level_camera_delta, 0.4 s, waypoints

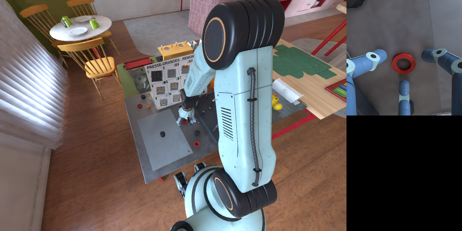R 79 671 383, 0 100 0, -93 0 38, 58, tips 0 -38 147, 32 18 146, -32 18 146. Base. Camera 1489, 0 85 53, 100 0 0

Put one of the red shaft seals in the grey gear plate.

R501503500500500500499t500500500i500500500m501500500 B500500500
